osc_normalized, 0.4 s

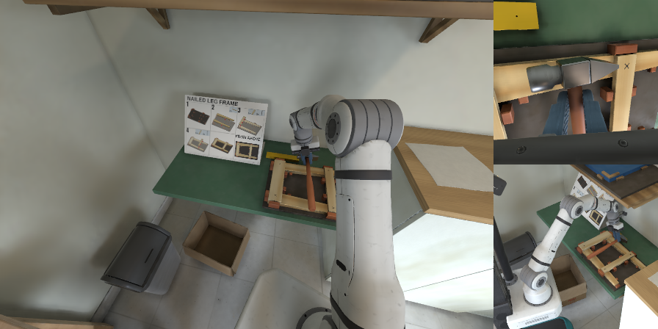R 626 224 917, 11 -32 -94, 32 -88 34, 16. Base. Head 29 47. Camera -7 189 1508, 60 33 -73, 49 -87 0

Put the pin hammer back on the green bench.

[0.174, 0.007, 0.033, 0.002, -0.009, 0.425, 0.99, 0.000, 0.000, 0.000, 0.000, 0.000]
